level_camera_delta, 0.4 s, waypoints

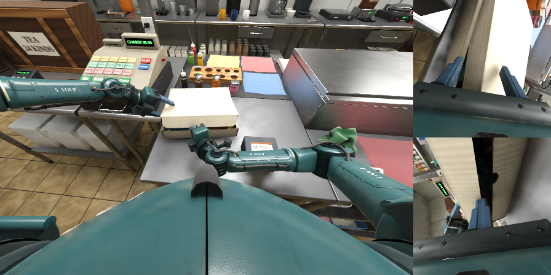R -56 408 359, -40 31 86, 13 95 -28, 0. L -177 397 466, 59 71 39, 72 -68 15, 72. Base. Head 0 52. Camera 496, 0 79 62, 100 0 0

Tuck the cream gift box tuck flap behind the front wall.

R500501501500500500500 L503506501498500500499 B500500500 E499500
